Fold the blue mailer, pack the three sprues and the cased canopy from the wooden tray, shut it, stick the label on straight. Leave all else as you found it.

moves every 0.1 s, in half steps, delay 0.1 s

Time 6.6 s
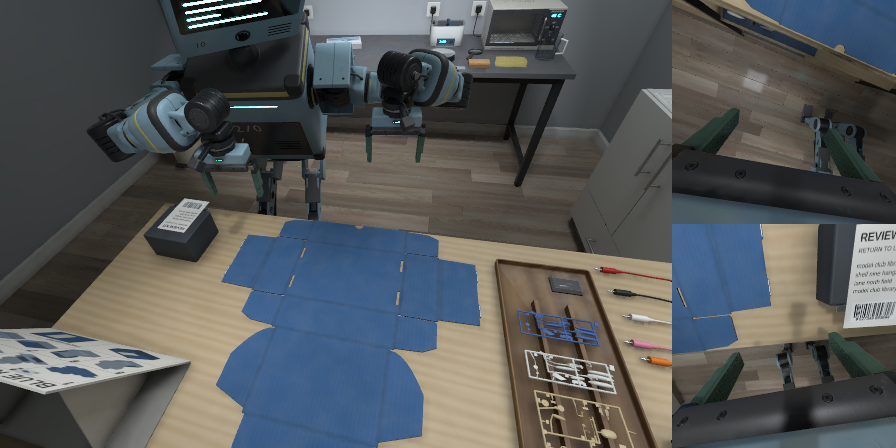C544 R430624409500600500401500511110e360592431 L530618428500600500401500510110e576597479

hold
R500496500 L500496500
R500484500e501484503 L500486500e500486500
R500470500e500468504 L500470500e501470503
R500456500e501454505 L500458500e500456504
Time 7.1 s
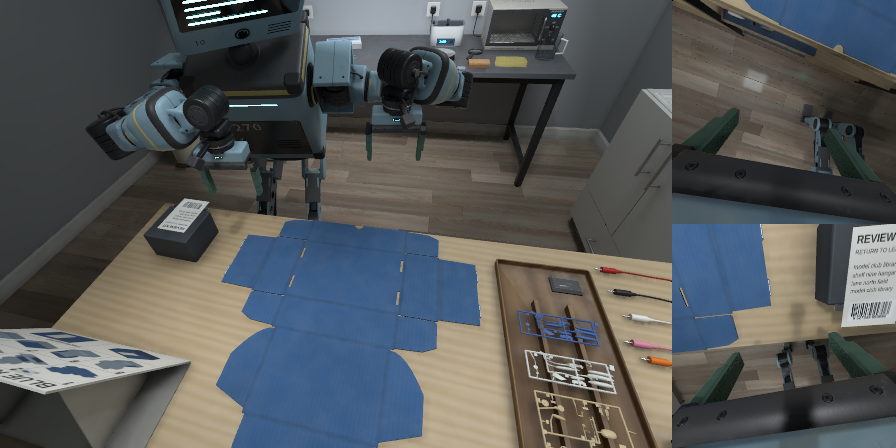C544 R430620409500600500401500511110e360588431 L530614428500600500401500510110e576594479

R500450500498500499500e503450507 L500450500498500499500e498456499
R502440501497500501500e504442509 L500440500e498450499
R500446500e502446508 L500446500e499452502
R500458500e502454508 L500458500499500502500e501460503
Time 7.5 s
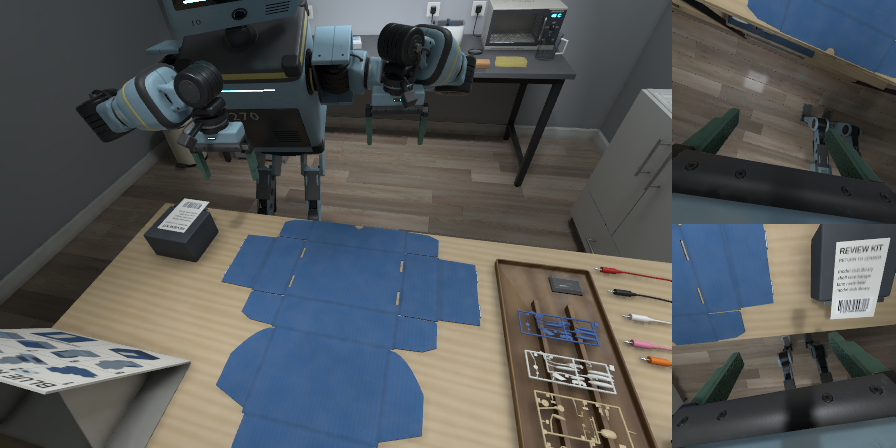C544 R430608409499600499401500511110e361576433 L530602428500600499401501510110e576584479

R500466500e500462507 L500466500e501468503
R500464500e500462507 L500464500e499466502
R500468500e500464507 L499468502e498466503
R500468500e502464508 L499468502e499468502
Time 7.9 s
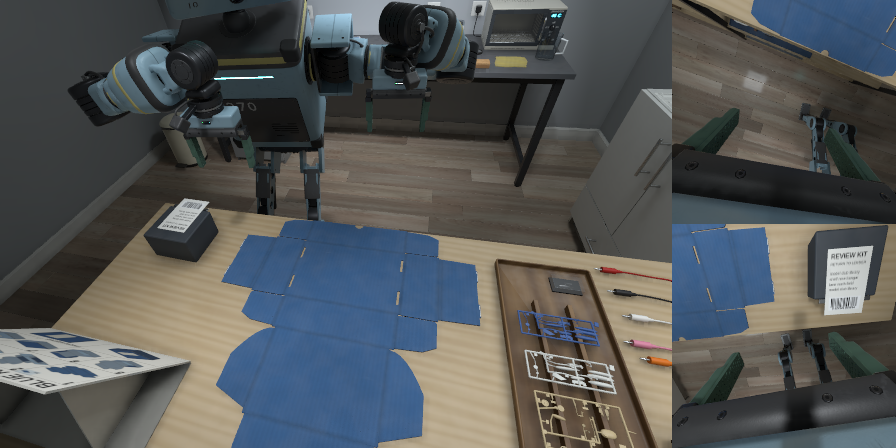C544 R430600409499600499401500511110e361568435 L530595428500600499401500510110e575576479

R499468502e501464510 L500468500e499468502
R500462500e502456513 L500462500e498462503
R500456500e502448515 L500458500e498454503
R500460500e502450515 L500460500e498456503
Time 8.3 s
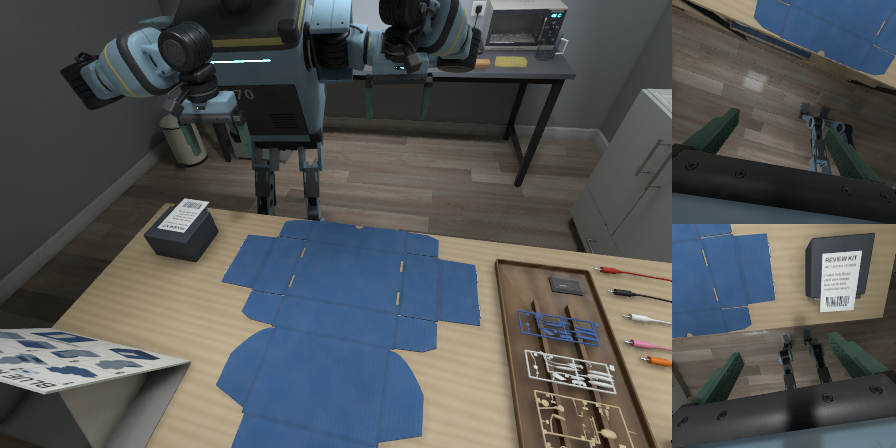C544 R430592409499600499401499511110e362558437 L530586428500600499401500510110e575568480

R500470500e502458515 L500468500e498464503
R500484500e502468515 L501482498501500498500e497468505
R501496498503500499500e502482513 L501496498503500499500e499476506
R499506497
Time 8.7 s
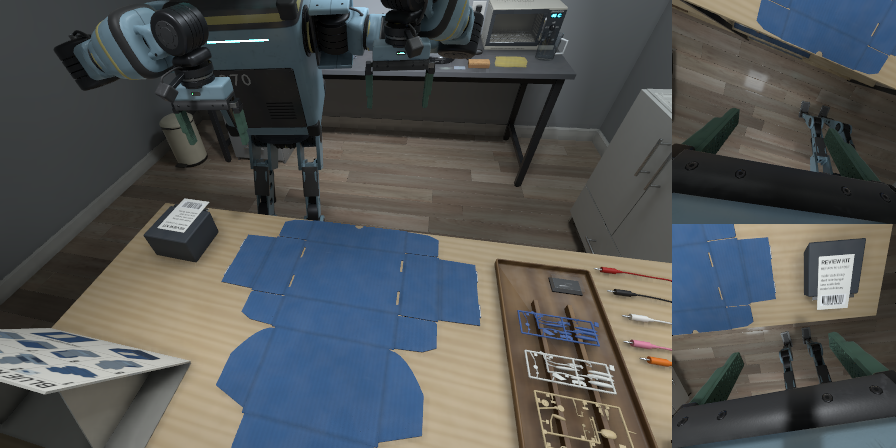C544 R430588409500600500401500511110e362551440 L530582428500600500401500510110e575561481

hold
R500496500 L500496500
hold
hold
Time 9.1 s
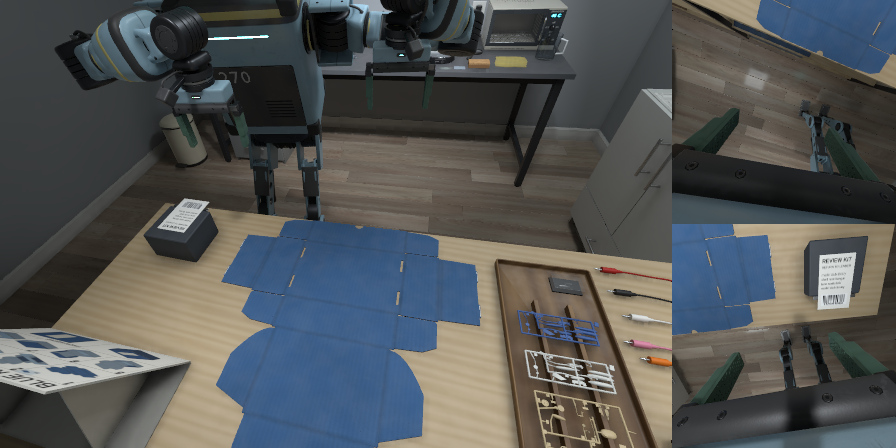C544 R430589409500600501401500511110e362552440 L530582428500600500401500510110e575561481

hold
R503498502501502498500
R509500505501502494500
R514500508505504489500e492498502
R516498512507506485500e489496503
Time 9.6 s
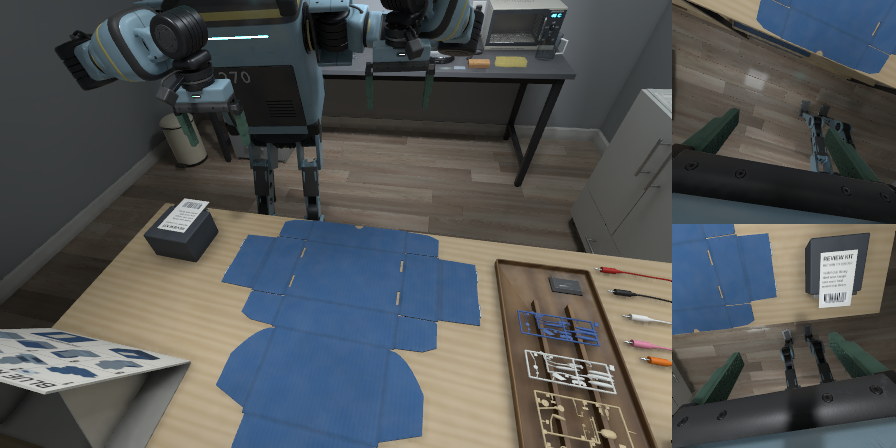C544 R432589410503600501401503512110e362552440 L530582428500600500401500510110e575561481

R521496515509510482500e487498502
R526498518512512480500e487502502
R530494520515512476500e485500502
R534486525517514473500e482500503
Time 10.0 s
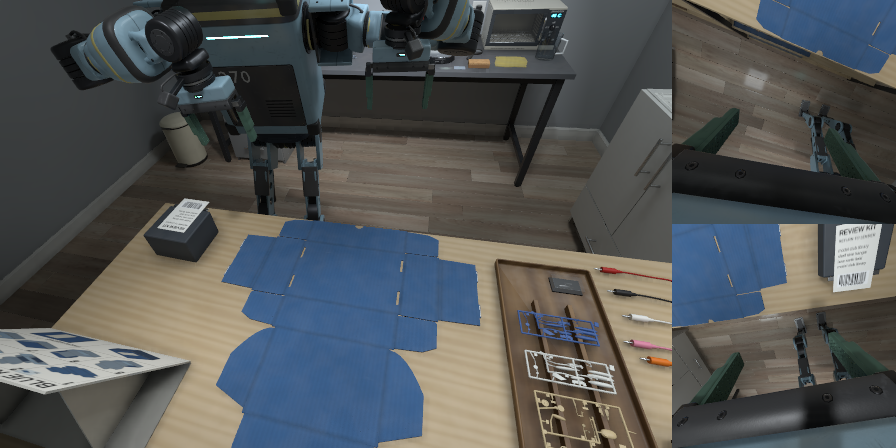C544 R436588413517598508403515520110e359551441 L530582428500600500401500510110e575561481

R536484529520518470500e480502502
R541476529524522468500e476502504 L500500500
R542468530528526466500e474502505
R542460530532528463500e474504505
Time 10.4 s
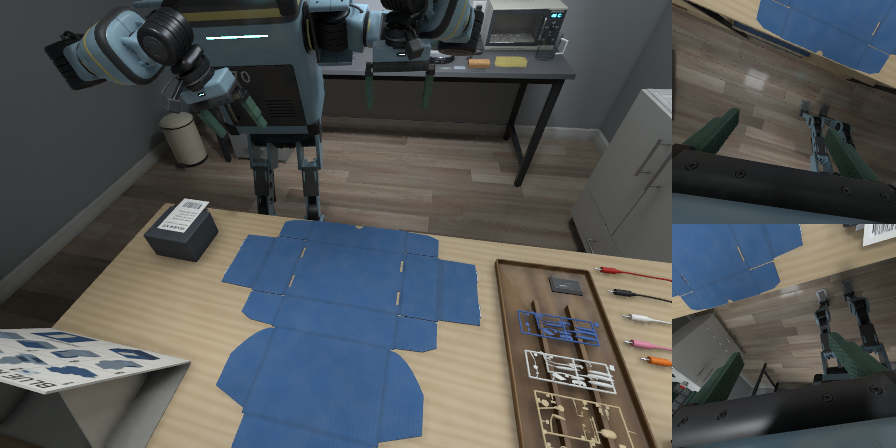C544 R445584419540589519413531537110e354552442 L530582428500600500401500510110e575561481

R542454528536530464500e471504506
R539442524540532461500e470502507
R537434520547536461500e467504508
R532424513552538461500e466504510
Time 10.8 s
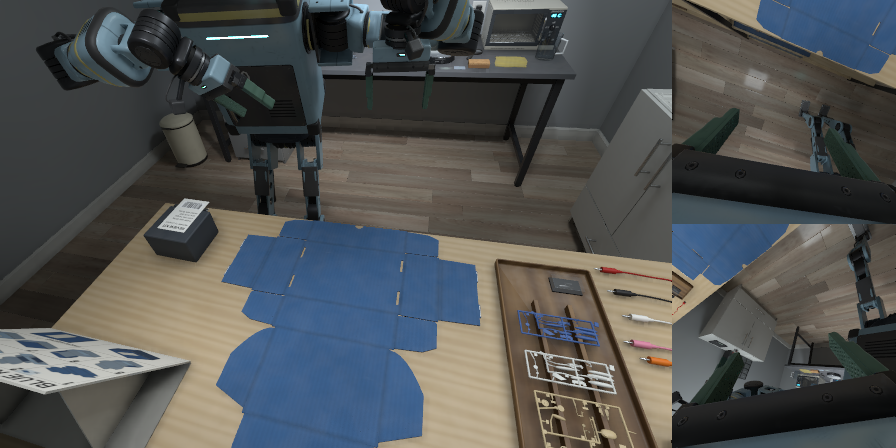C544 R454573425568567528435538566110e348552443 L530582428500600500401500510110e575561481

R525420501556540462500e466508510
R517412492562540460500e465506511
R508412479568540462500e464506513
R497414466571542464500e464506513
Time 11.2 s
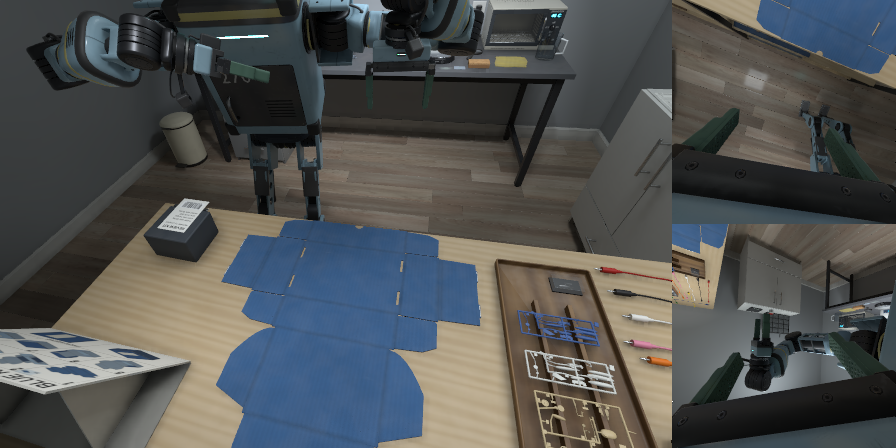C544 R458556425591532526468516593110e340553446 L530582428500600500401500510110e575561481

R487418452576544464500e463506515
R476426439580544465500e462508517
R464438429583542464500e464506518
R453454420587544464500
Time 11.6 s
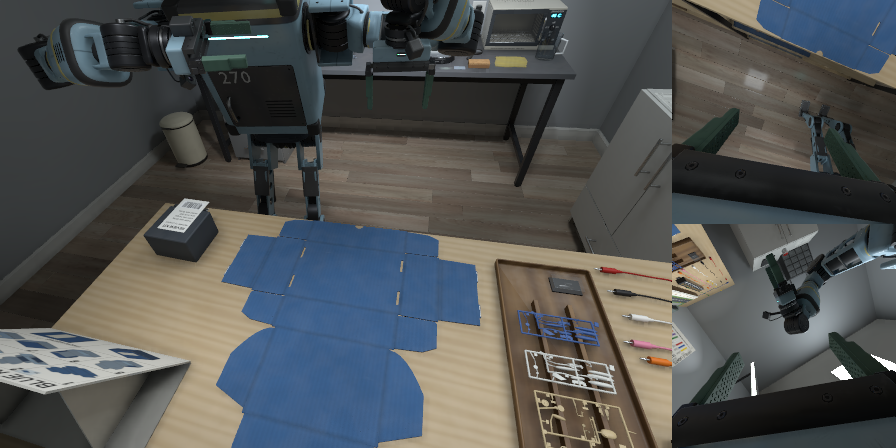C544 R455538414600497502497464593110e332553449 L530582428500600500401500510110e575561481

R443472414591544466500
R434488413591542466500
R427508413592542467500
R421528419595544467500
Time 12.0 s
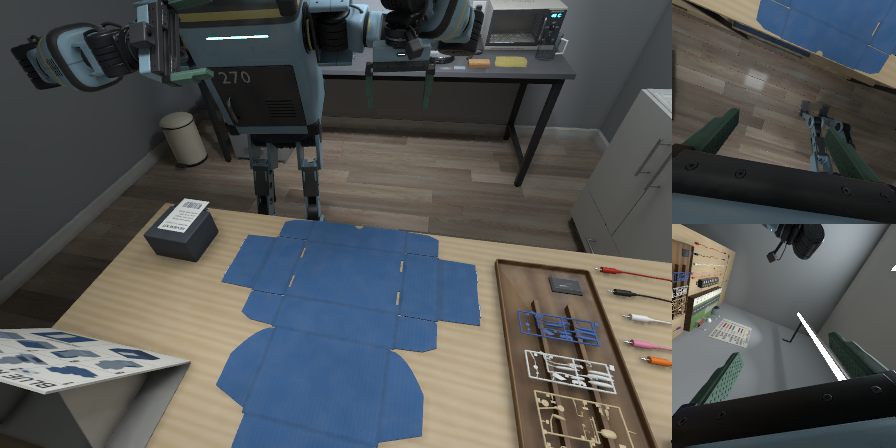C544 R442534396591484463505413549110e325554454 L530582428500600500401500510110e575561481

R414544429595544467500e467498524
R411560443595544467500e469500523
R411572458592544467500e471494524
R411582474592548467500e471490524
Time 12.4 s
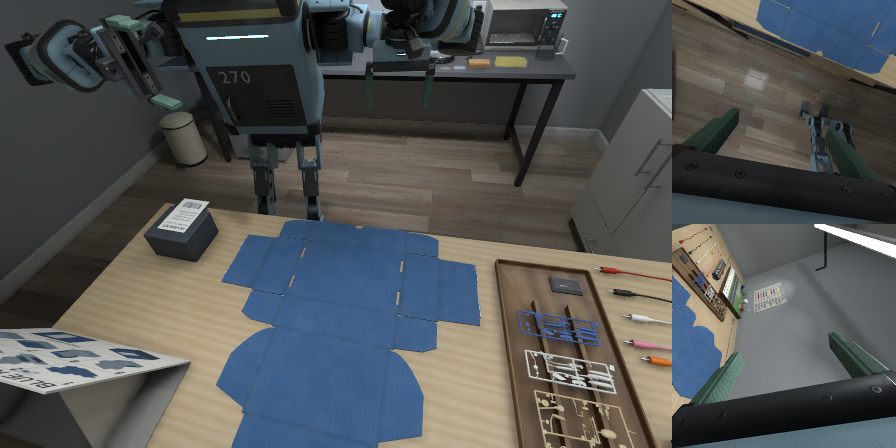C544 R423544381571503430485403480110e318553459 L530582428500600500401500510110e575561481

R413586494588548467500e474488524
R414590511586550470500e473488526
R416584526582552473500e479486522
R420584543578552475500e479488522
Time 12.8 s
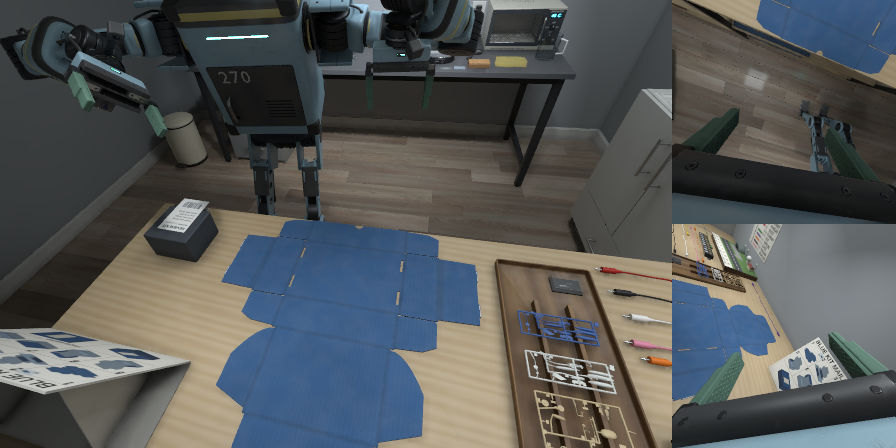C544 R404563381548539422448440438110e312551465 L530582428500600500401500510110e575561481

R426580553574552479500e479488522
R428572564569552483500e482488522
R434562574564552487500e485486521
R440556578562548491500
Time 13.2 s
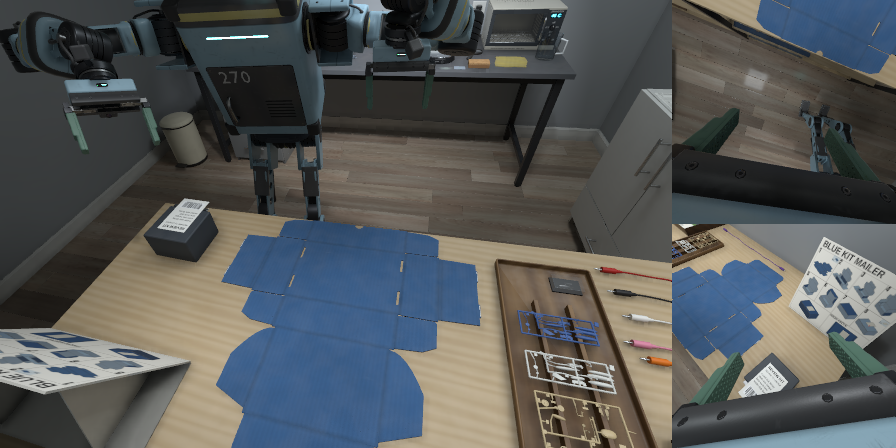C544 R388579394528572437418484445110e307549470 L530582428500600500401500510110e575561481

R446544582557546495500
R450536582550544498500
R455528578544538501500
R460522574540534503500
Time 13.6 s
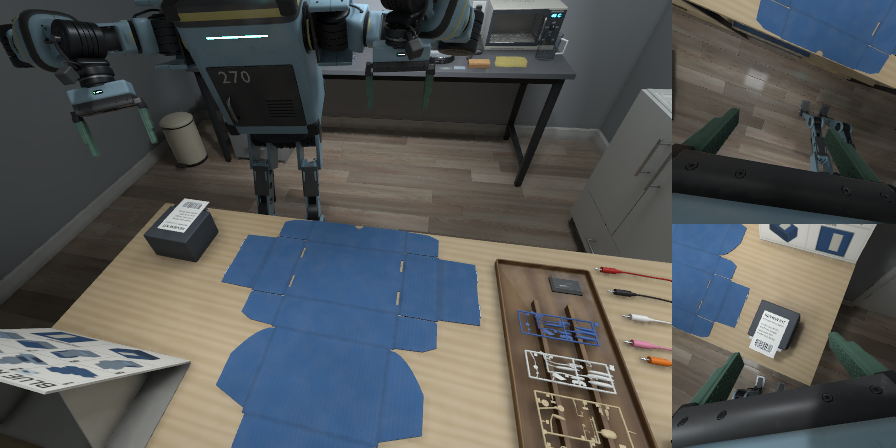C544 R377589411514592463404505474110e304549474 L530582428500600500401500510110e575561481

R465514570536532506500e492488514
R469508563532528505500
R473506556526524507500
R478504548524518507500
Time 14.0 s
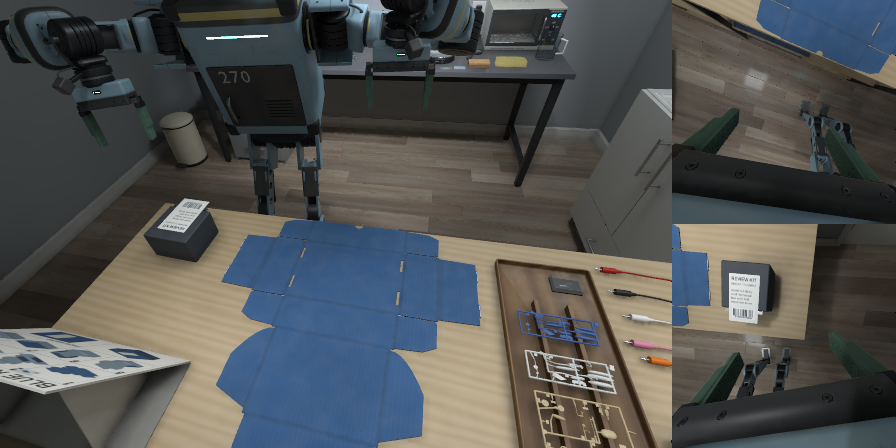C544 R369592426505599486400505498110e302547477 L530582428500600500401500510110e575561481

R482500538520514505500
R484500530514512504500
R489500522510510503500
R494500513
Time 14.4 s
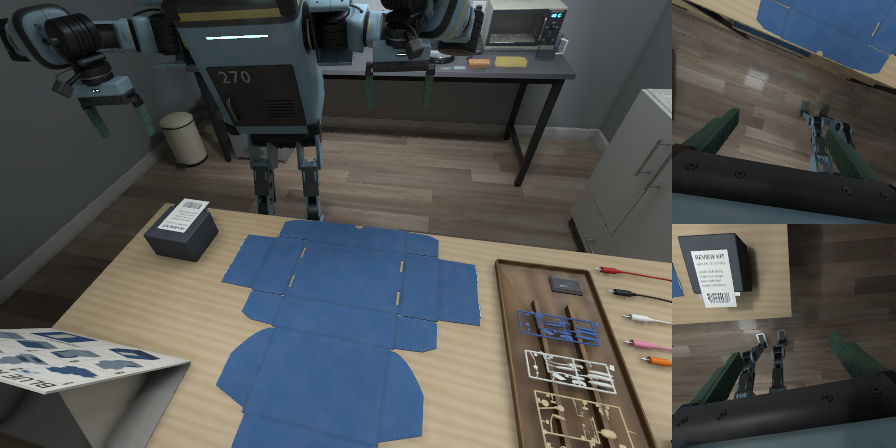C544 R365592434501600498400501510110e301547479 L530582428500600500401500510110e575561481

R500500504503502502500
R500500500502500501500
hold
hold
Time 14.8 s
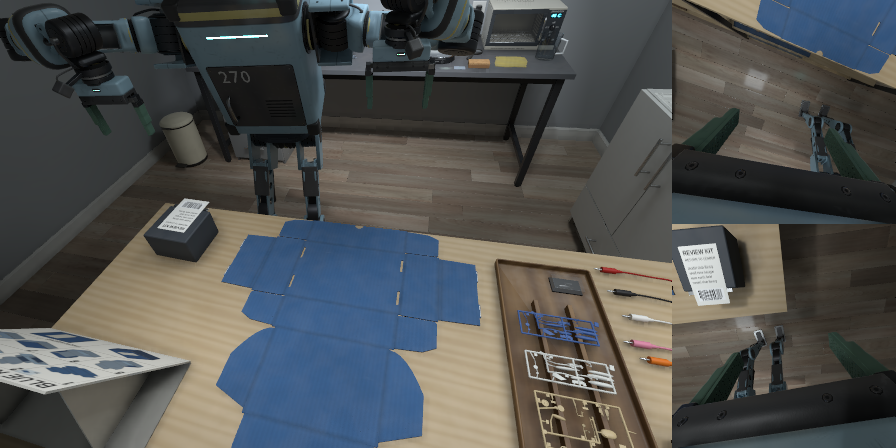C544 R365592435500600500401499511110e301547479 L530582428500600500401500510110e575561481

L455508496500500500460
L410516490500500500460e470516430
L392520486500500500460e462508421
L397520484500500500460e461492429
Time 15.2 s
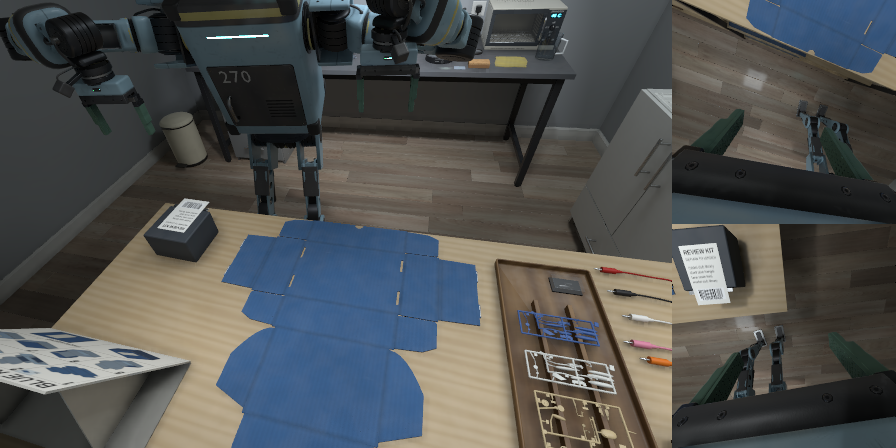C544 R365592435500600500401499511110e301547478 L518585427500600500401500510085e569563470

L401520486500500500460e459480433
L401520486500500500460e453476431
L396520486499500502460e446474432
L399518485499500502466e442482434
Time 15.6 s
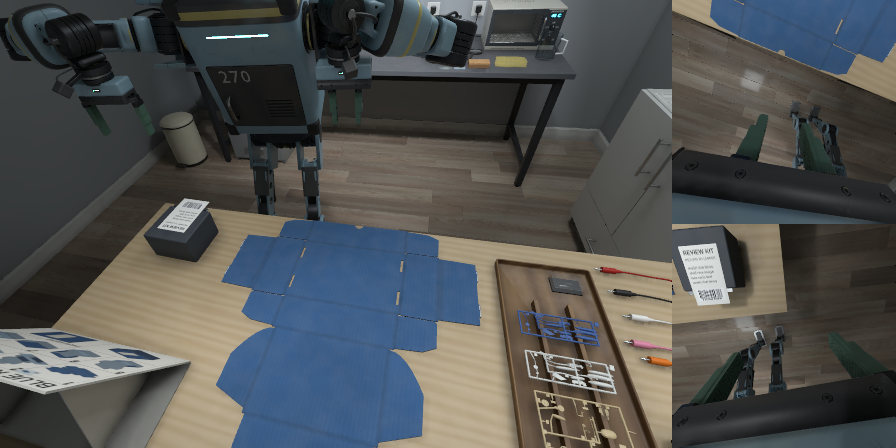C544 R365592435499600500401499511110e302547478 L495589424501600500401501510027e559558454

R500500500 L438512490e461494460
L478506498
hold
hold
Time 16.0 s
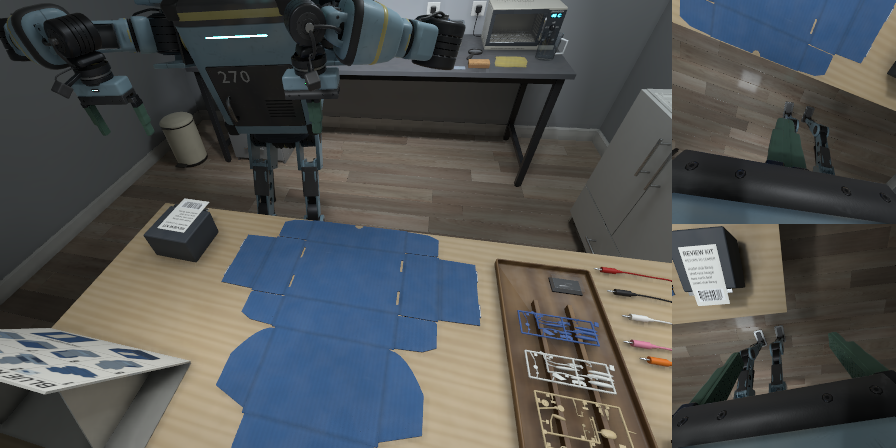C544 R364592435500600500401500511110e302546479 L484591422500600500401500510000e553557449

hold
hold
L499500497
hold
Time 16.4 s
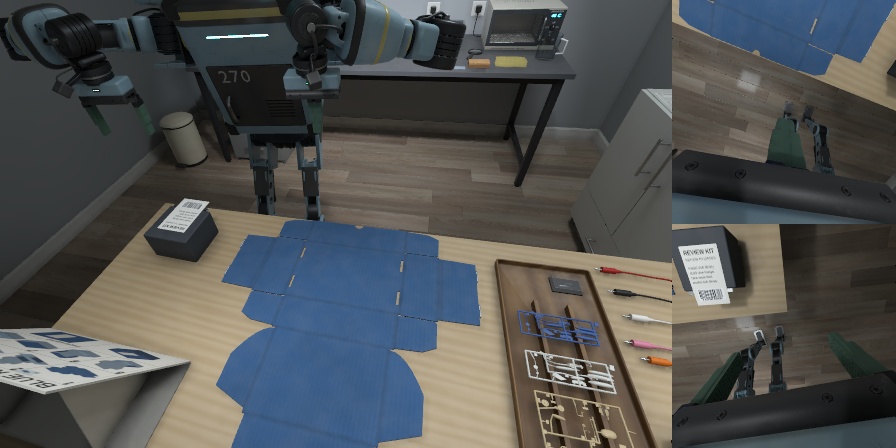C544 R365592435500600500401500511110e302546479 L484591422500600500401500510000e553558449

hold
hold
hold
B500502500
B501505499
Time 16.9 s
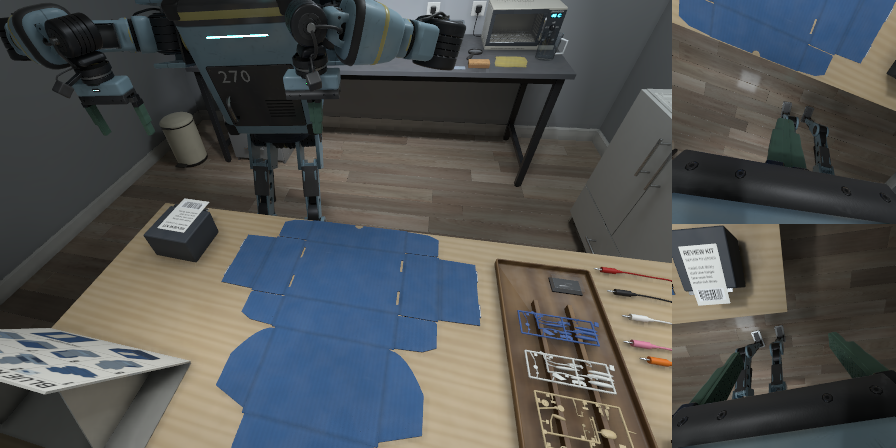C544 R365592435500600500401500511110e302546479 L484591422500600500401500510000e554558449

B502508498
B503512498
B504515497
B505518497
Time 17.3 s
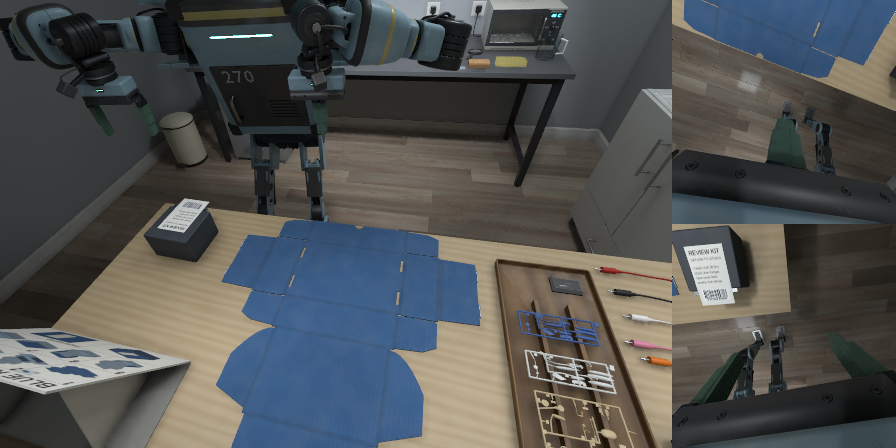C544 R369592434500600500401500512110e306546478 L488591420500600500401500511000e558558446

B505521496
B506524496
B507527495
B507529494
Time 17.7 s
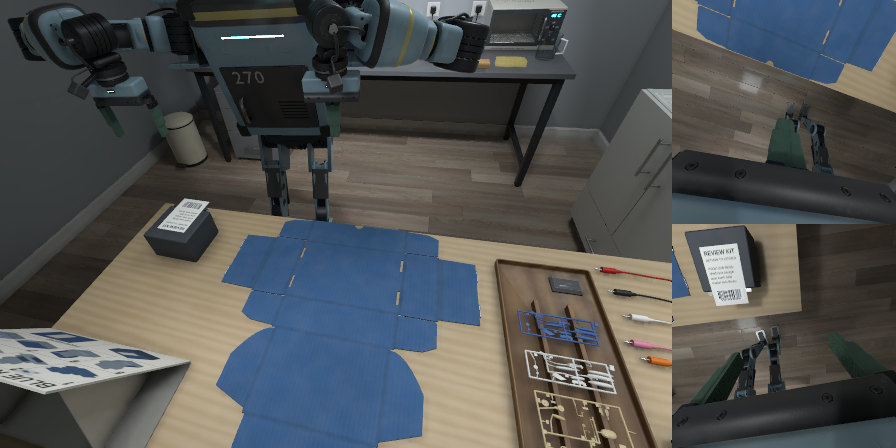C544 R377592431500600500401500513110e315546476 L497591416500600500401500512000e567558441

B507532494
B508534494
B509535494
B509536493
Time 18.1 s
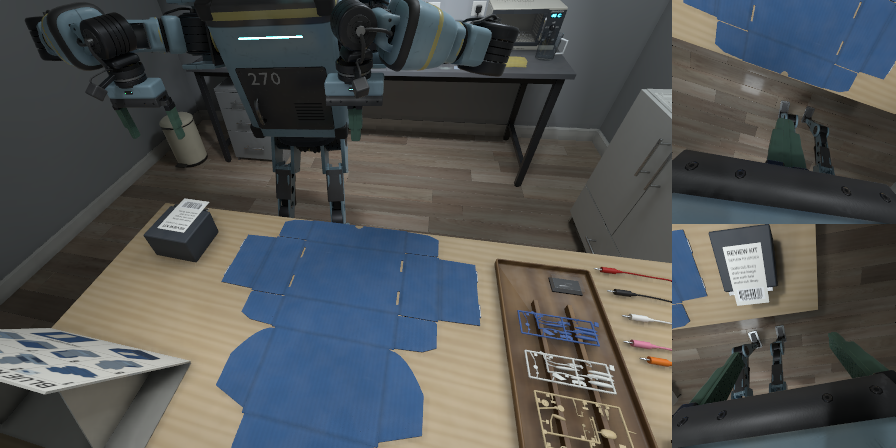C544 R390592427500600500401500515110e328546473 L509591410500600500401500514000e579558434

B510537493
B510538493
B510539493
B509539493
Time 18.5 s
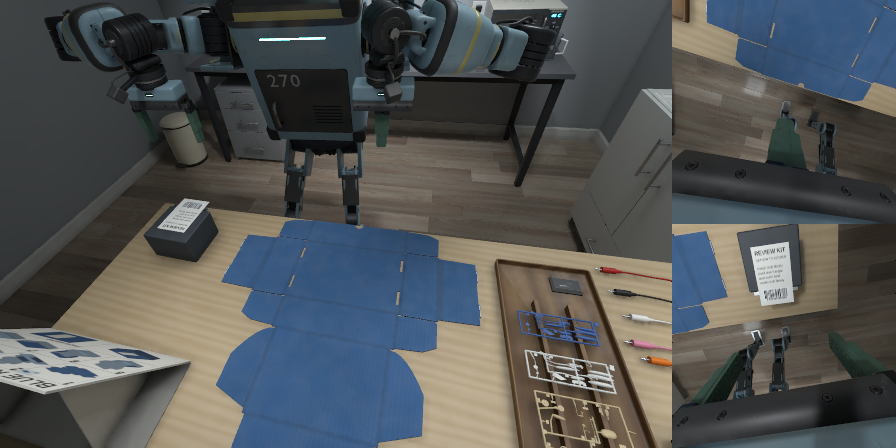C544 R404592422500600500401500517110e343546469 L522591402500600500401500516000e593558424

B509539492
B510539493
B510538493
B509537493
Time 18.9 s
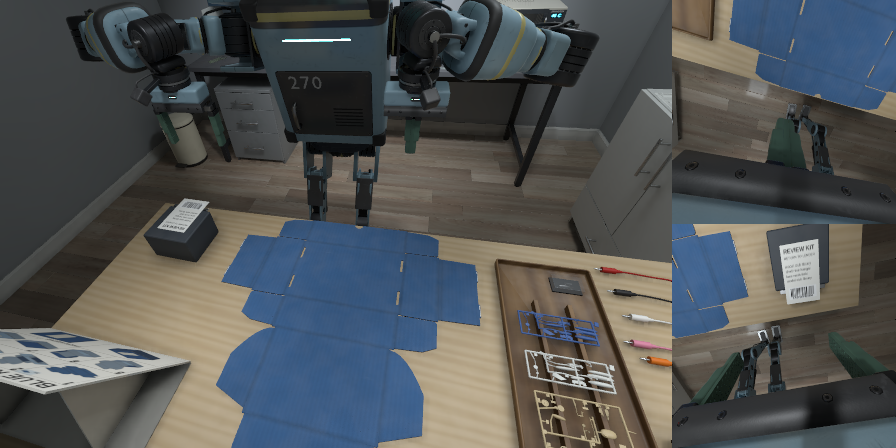C544 R418592417500600500402500519110e358546465 L536591394500600500402500518000e607558415

B508535493
B508534494
B508532494
B508530494
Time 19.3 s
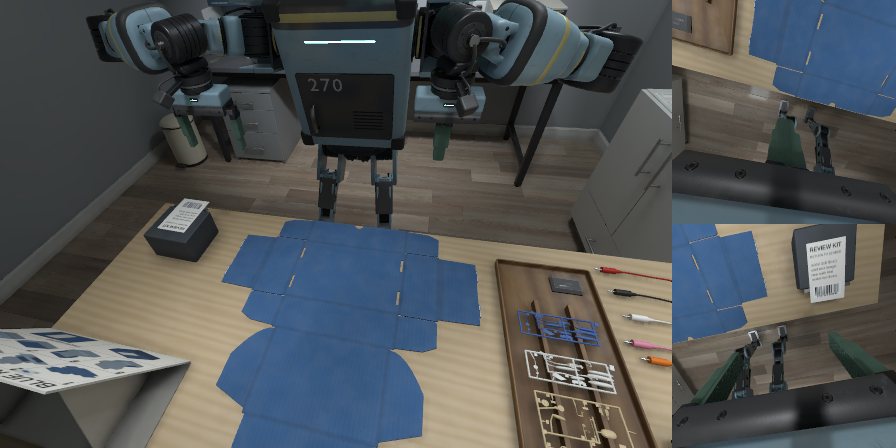C544 R430592412500600500402500521110e372546461 L548591387500600500402500520000e619558406

B507527495
B506525496
B505522496
B505519496
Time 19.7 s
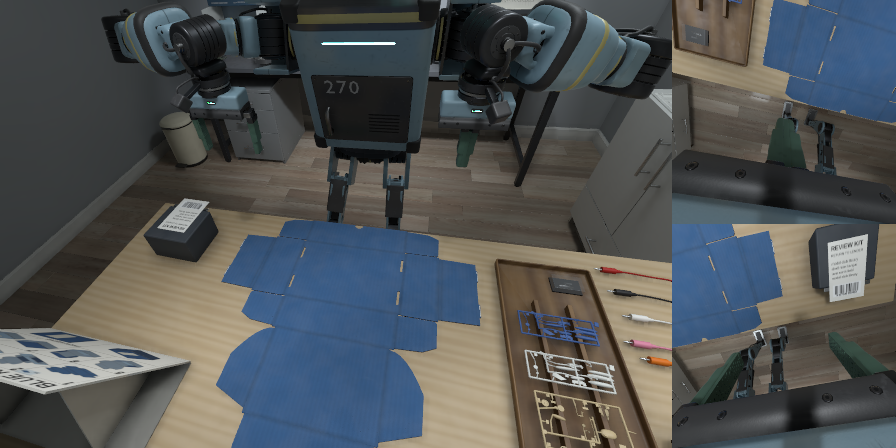C544 R439592408500600500403500522110e381546458 L557591381500600500402500522000e628558400

B504516497
B503512498
B502509498
B502506499
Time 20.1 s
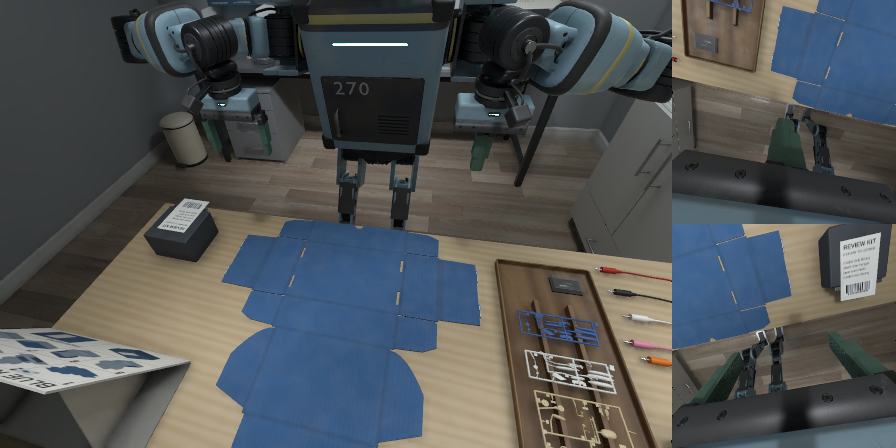C544 R444592406500600500403500523110e386546457 L561591378500600500403500522000e633558396

hold
hold
hold
hold
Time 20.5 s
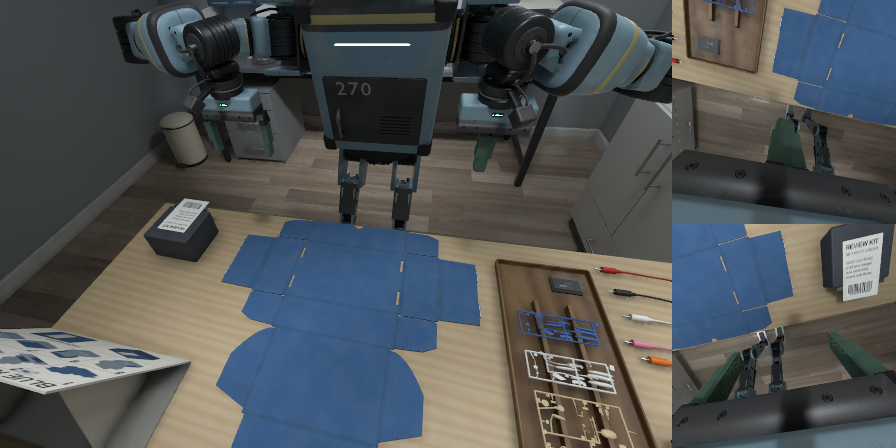C544 R444592406500600500403500523110e387546456 L561591378500600500403500522000e633558396

hold
hold
hold
hold
R497520470500500500460 L467526492500500500540
